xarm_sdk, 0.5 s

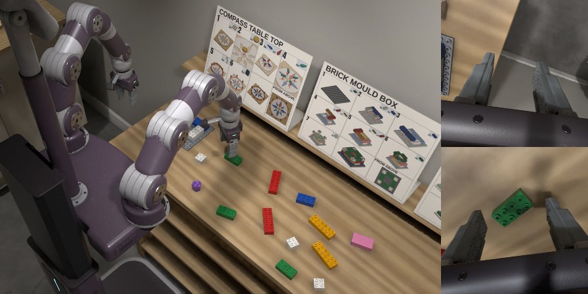R 521 -86 79, 0 0 -100, 45 90 0, 73. L 394 322 131, 0 -1 -100, -19 98 -1, 48. Base. Camera -405 -883 1448, 49 44 -75, 69 -73 2
right.set_servo_cartesian([521.4, -86.1, 78.6, 180.0, 0.0, 153.6])
right.set_gripper_position(665)
left.set_servo_cartesian([394.1, 322.0, 131.1, -179.6, -0.2, -168.9])
left.set_gripper_position(439)
base.move(0.0, 0.0, 0.0)

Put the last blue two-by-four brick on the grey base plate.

right.set_servo_cartesian([540.9, -196.7, 78.9, 180.2, 0.0, 137.5])
left.set_servo_cartesian([394.2, 321.8, 131.1, -179.7, -0.2, -168.9])
